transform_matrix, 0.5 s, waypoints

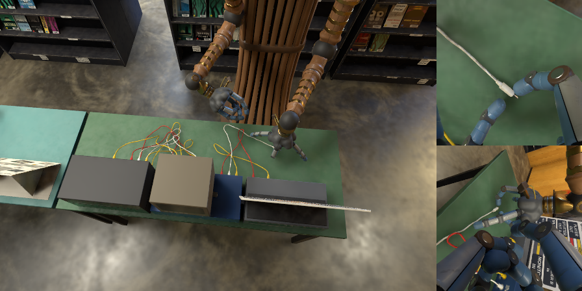R 436 -128 966, 31 86 -40, 87 -8 48, 0, tips 0 16 154, 17 0 179, 0 -25 111, -17 0 179. L 529 65 815, 0 1 -100, -92 38 0, 25, tips 0 22 162, 146 0 157, 0 -22 162, -145 0 158. Base. Camera 1105 -147 2061, -41 -7 -91, -11 99 -3
right matrix: -0.385 0.871 0.307 0.436 0.496 -0.085 0.864 -0.128 0.778 0.485 -0.399 0.966; gripper: 0.000; thumb: 0.000 0.016 0.154; index: 0.017 0.000 0.179; middle: 0.000 -0.025 0.111; ring: -0.017 0.000 0.179
left matrix: -0.381 -0.924 -0.002 0.529 -0.924 0.381 0.006 0.065 -0.005 0.004 -1.000 0.815; gripper: 0.025; thumb: 0.000 0.022 0.162; index: 0.146 0.000 0.157; middle: 0.000 -0.022 0.162; ring: -0.145 0.000 0.158
base: 0.000 0.000 0.000

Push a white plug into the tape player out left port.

right matrix: -0.385 0.870 0.307 0.436 0.496 -0.085 0.864 -0.128 0.778 0.485 -0.399 0.966; thumb: 0.000 0.019 0.150; middle: 0.000 -0.026 0.113
left matrix: -0.378 -0.926 0.001 0.530 -0.926 0.378 -0.001 0.064 0.001 -0.001 -1.000 0.799; gripper: 0.026; thumb: 0.000 0.023 0.163; index: 0.145 0.000 0.158; middle: 0.000 -0.023 0.162
